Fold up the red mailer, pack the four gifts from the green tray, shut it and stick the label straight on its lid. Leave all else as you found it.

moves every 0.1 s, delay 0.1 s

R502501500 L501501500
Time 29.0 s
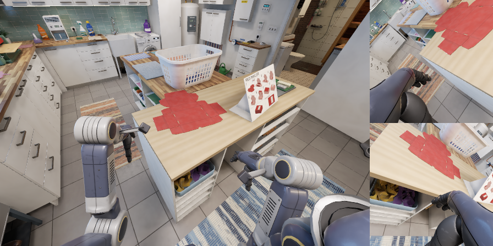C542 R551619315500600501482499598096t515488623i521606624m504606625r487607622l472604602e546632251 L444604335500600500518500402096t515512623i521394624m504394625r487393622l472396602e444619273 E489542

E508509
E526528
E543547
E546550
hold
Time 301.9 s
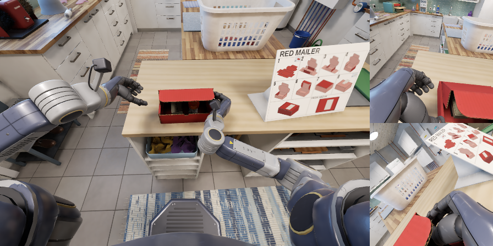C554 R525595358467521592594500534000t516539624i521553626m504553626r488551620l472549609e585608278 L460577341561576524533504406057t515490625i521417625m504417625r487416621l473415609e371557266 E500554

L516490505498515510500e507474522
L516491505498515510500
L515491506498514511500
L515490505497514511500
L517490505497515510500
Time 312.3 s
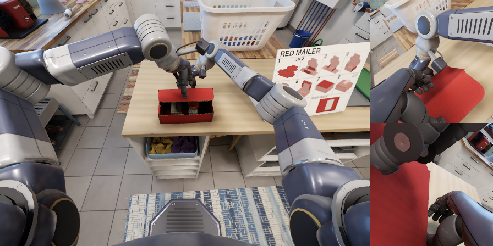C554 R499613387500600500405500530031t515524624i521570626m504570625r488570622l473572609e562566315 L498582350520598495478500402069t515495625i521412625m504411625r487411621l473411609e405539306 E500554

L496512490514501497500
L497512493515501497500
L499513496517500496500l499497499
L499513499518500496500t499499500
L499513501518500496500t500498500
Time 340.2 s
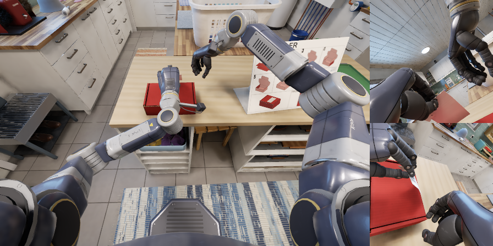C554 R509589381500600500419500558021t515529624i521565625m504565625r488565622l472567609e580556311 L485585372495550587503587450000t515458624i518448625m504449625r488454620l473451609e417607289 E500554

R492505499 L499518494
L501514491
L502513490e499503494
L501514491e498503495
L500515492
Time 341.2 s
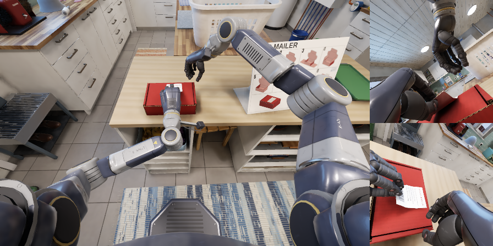C554 R507590381500600500417500556021t515529624i521565625m504565625r488565622l472567609e579557311 L486600365495550587503587450000t515459624i518448625m505448625r488453620l473451609e416613280 E500554

L500504498
hold
hold
hold
hold
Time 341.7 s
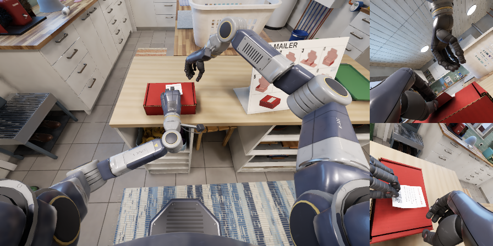C554 R507590381500600500417500556021t515529624i521565625m504565625r488565622l472567609e579557311 L486601364495550587503587450000t515459624i518449625m505449625r488453621l473451609e416613279 E500554

hold
R501499498 Lr501503499
hold
R500500499
hold
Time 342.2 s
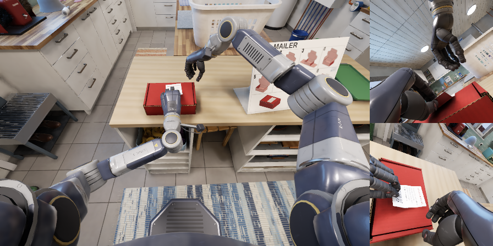C554 R507590381500600500417500556021t515529624i521565625m504565625r488565622l472567609e579557311 L486601364495550587503587450000t515459624i518449625m505449625r488453621l473451609e416613279 E500554

hold
L499497499500503499500
L499495499500505499500
L499499499500504500500
L499505499
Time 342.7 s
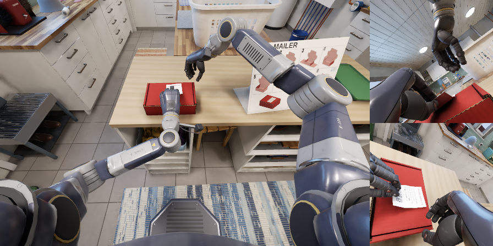C554 R507590381500600500417500556021t515529624i521565625m504565625r488565622l472567609e579557311 L486600364499550587501587450000t515459624i518449625m505449625r488454620l473451609e414612278 E500554

L499505499
L500503499t500484494i502514494m499503498r500502499
hold
Li500512495
Lt500483493i496507496m500502499
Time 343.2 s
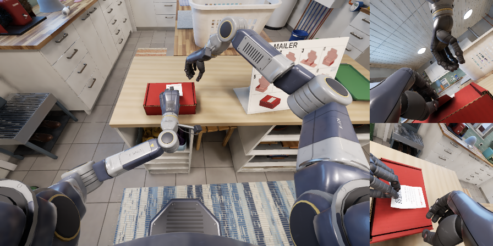C554 R507590381500600500417500556021t515529624i521565625m504565625r488565622l472567609e579557311 L486601364499550587500587450000t514460624i524450625m503449625r488454621l473451609e414613278 E500554

Lt501487495i496505498m501502500
Lt502489496i498508497m501501500
R491502497500495500500 Lt501495498i500504498r500501499
R477504495500488500500e481498508 Lt499500500i501500500m500501499r500501500
R466506494500483500500 Lt499501500i501498500m499499499r500498500l500498500
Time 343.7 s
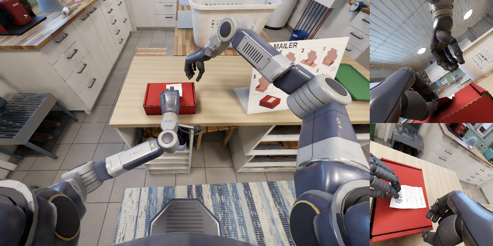C554 R504590381500600500414500551021t515529624i521565625m504565625r488565622l472567609e575557313 L486601364499550587500587450000t514460624i521449625m504448626r487453620l473451609e413613278 E500554

R462506494501481500500 Lt499503500i501497500m499497499r500497500l500497500
R464508493500482500500 Lt499504500i500496500m499496500r500495500l500495500
R467511491500483500500 Lt500506500i500494500m500493500r500492500l500491500
R476517488501488500500 Lt500506500r500491501
R489524485500494500500 Lt500505500i499497500m501496500r500492501l500494500
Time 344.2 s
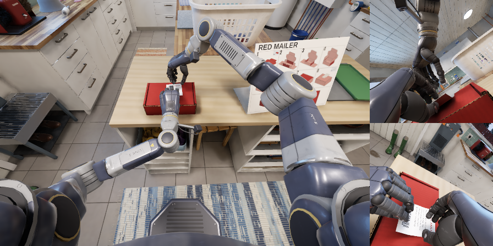C554 R485596377500600500402500520021t515529624i521565625m504565625r488565622l472567609e560559316 L486601364499550587501587450009t515466624i522442625m503442625r487445621l473442609e414613278 E500554

R499524487e507512497 Lt500504500l499496500
R502517493e507506497
R501511497 Lr500499500
R500510499
R500508499 Lt500499500
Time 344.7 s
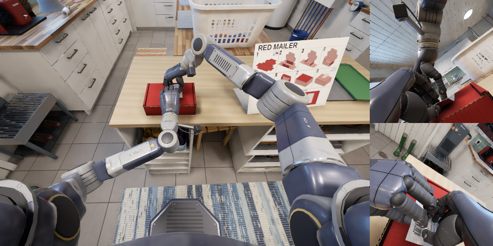C554 R484604374500600500402500518021t515528624i521565625m504564625r488565622l472567609e562564316 L486601364499550587500587450015t516470624i521441625m504440625r487440622l472438609e414613278 E500554

Rt501501501 Lt499498500
R501507499t501501500 Lt499497500
Rt501505499i500498500m500499500 Lt499497500
Rt501510498i500496499m500498500 Lt499497500
Rt501509498 Lt499497500
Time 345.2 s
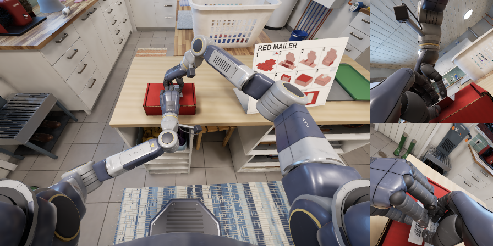C554 R484604374500600500402500518018t515531624i521564625m504563625r488565622l472567609e562564316 L486601365499550587500587450012t515468625i521441625m504440625r487440622l472438609e414613278 E500554

Rt501505499
Rt500499500i500499500m500501500 L499500497
Rt499492502i500503501m500503501 L499500493
Rt499491502m500504502 L499499491
R500500499500500500500t499491502i500504502m500504502 L500500501
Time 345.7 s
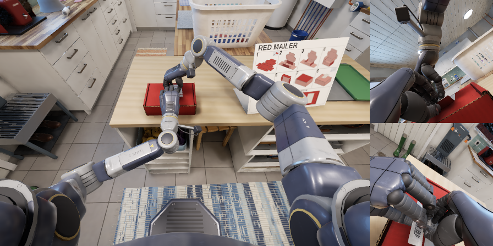C554 R484605374499600500402499518012t516535623i521562624m504562624r488565622l472567609e562564316 L486601363499550587501587450012t515468625i521441625m504440625r487440622l472438609e413613277 E500554

Rt499490502i500504502m500504502 L501502505t500498499
Rm500504501 Lt501499499
Rt500499501i500500499m500502501 L500501499
Ri500500499 Lt500501500
R502503499 L500500497
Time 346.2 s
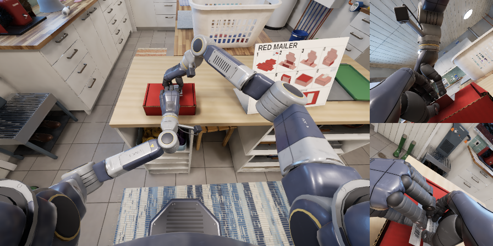C554 R484604374499600500402499518023t515527625i521565625m504566626r488565622l472567609e562564316 L486601364499550587500587450010t515465624i521441625m504440625r487440622l472438609e414613277 E500554

R503507498500500499500 L500500492
R505509498500501498500t499500499m500499500 L499499488
R504510498 L499500489
R504510499500500499500t500500499 L499500491
R504509499m500498500 L500501493500501500500
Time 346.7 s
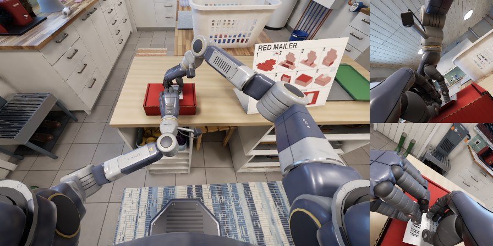C554 R484604374499600501402499519023t515528624i521565625m504566625r488565622l472567609e563565316 L486601360499550587500587450010t515466624i521441625m504440625r487440622l472438609e413614275 E500554

L500500492
L500499488
Ri500499500m500497500 L500497482e497501496
Rt500500501 L500494474e496501494
L497491470499500501500e493500491
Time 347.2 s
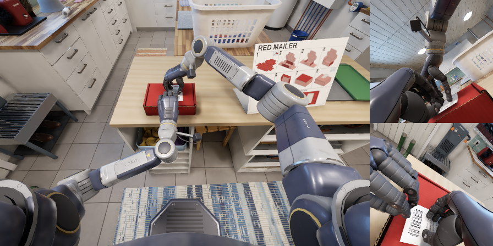C554 R484604374499600501402499518021t515529624i521566625m504565625r488565622l472567609e563565316 L485599353500550587500587450010t515466624i521441625m504440625r487440622l472438609e411615272 E500554

Rm500499501 L487489473496501501500e483495490
R502507499i500498500 L474489481493503501500e469485490
R502502498499501499500t501498501 L460489492489505501500e455474487
R502497502m500500501 L452489500486507501500e447463482
R501497518500501499500m500501500 L450489501485507501500e446452477
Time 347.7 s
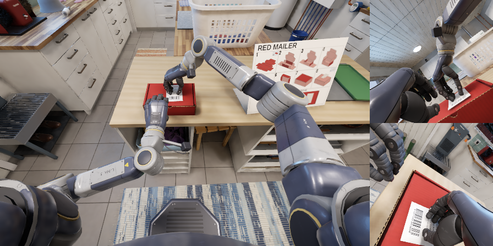C554 R485604374500600500402500519020t515529625i521564625m504563625r488565622l472567609e563564316 L472593343504561579496580440010t515466624i521441625m504440625r487440622l472438609e392604264 E500554

R499498527i500501500 L451489500486507501500e449441472
R500502519t500500499 L451489500486507501500e452428467
R501505507 L457490500487506501500e464429469
R501507501 L477494499492503500500e482455483
R502508500
